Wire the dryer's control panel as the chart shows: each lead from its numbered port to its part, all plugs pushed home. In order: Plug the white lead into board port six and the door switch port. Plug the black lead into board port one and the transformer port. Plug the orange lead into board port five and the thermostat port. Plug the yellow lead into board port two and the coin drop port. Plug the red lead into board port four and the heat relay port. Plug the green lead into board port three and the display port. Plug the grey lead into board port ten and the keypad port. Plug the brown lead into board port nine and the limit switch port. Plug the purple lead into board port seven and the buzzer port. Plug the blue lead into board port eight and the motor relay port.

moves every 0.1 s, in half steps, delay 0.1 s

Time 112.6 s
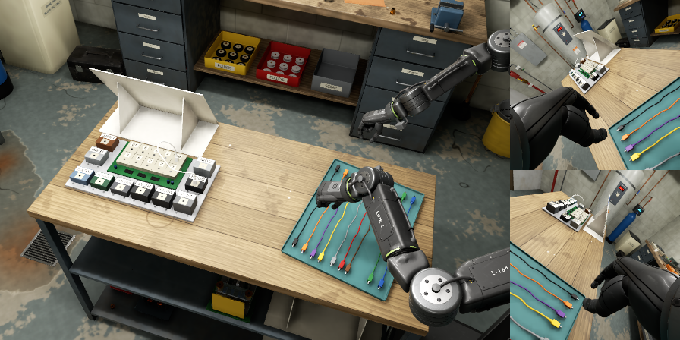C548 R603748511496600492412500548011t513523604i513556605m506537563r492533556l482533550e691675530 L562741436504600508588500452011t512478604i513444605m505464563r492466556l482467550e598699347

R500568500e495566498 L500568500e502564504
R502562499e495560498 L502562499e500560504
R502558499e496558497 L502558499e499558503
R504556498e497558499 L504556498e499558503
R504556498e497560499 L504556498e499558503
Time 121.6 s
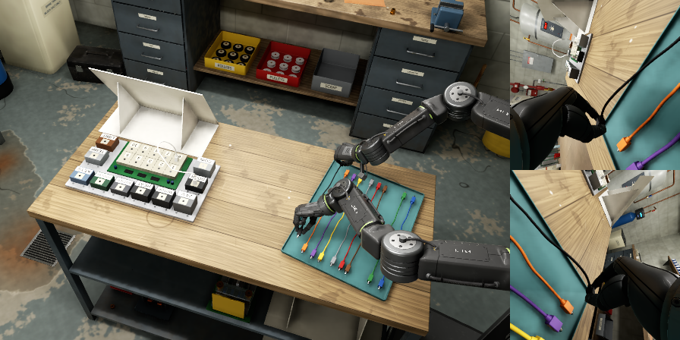C548 R592784517518592534412500547000t513531604i513551606m506538554r492536548l481535543e669710515 L549785446481591463589500454002t514471604i514452606m506462554r491464547l482465543e596719381

R524464473458500523500 L516466500540500481500i503515494
R525464475457500521500 L515468499540500481500t502486495
R525466475457500521500 L515470499539500479500t502485495i503516494
R525466475457500521500 L515470499539502479500t501486495i501515494
R526466472458500523500 L518470499539502479500t501487496i500513495
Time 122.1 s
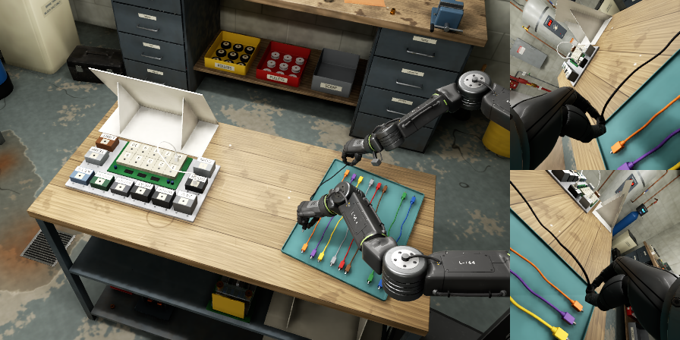C548 R596778511503600507412500547000t513532604i514551606m506538553r492536547l481535542e681707525 L553779447494599488589500454001t514471604i515452606m506462553r491464547l482465543e594716369

R527466469458500523500 L518468499540500481500t501489496i501512495
R531464465458500523500 L519468501540500481500t502490497i502510496
R535460460457500521500 L519466501540500481500
R539456451457500521500e562502521 L522462502539502479500t501489496i502512496
R542452443459500520500e558498518 L524460503539502479500t501487495i502513495
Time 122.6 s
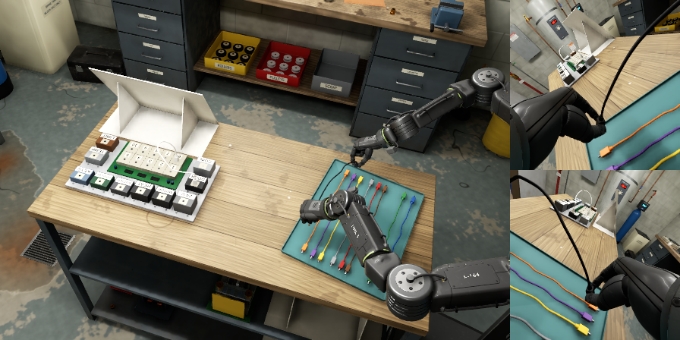C548 R600771504488597478412499548000t513532604i514551606m506538553r492536547l481535542e694708531 L556773448508599515588500453002t514472604i514452606m506463553r491464547l482465543e594717358

R541448434463502520500 L529452507539500479500t501489496i502512496e506496460
R543446429468500517500 L535446510539500479500t501488496i502514495
R544444426472500515500 L542438514537500480500t501486495i503515494
R545442425474500512500 L547434520533502482500t501485495i503516494
R547442424476500511500 L552428524530502484500
